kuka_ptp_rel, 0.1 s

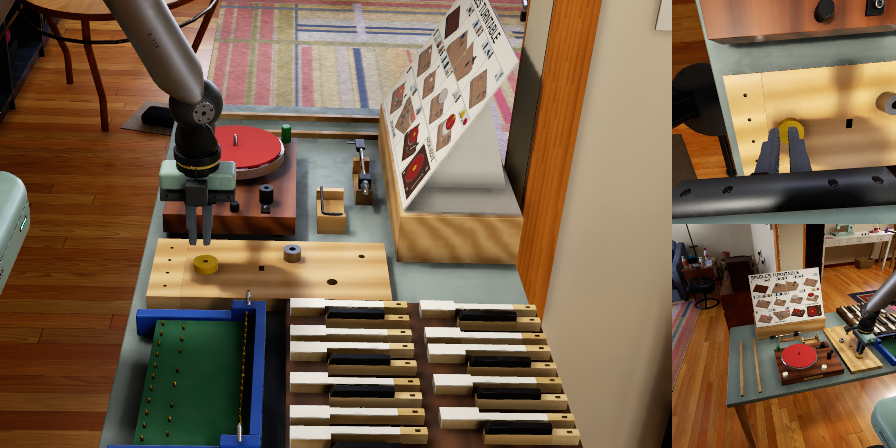R joints -2 25 12 129 -12 27 -67, 419 82 835, 1 0 -100, 100 1 1, 10. Torso joints 484. Base. Camera 542 -1275 1673, 5 86 -51, 100 -4 5

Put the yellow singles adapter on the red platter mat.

PTP_REL {A1 0.25, A2 0.91, A3 -0.32, A4 -0.10, A5 -0.32, A6 -0.81, A7 -0.25}
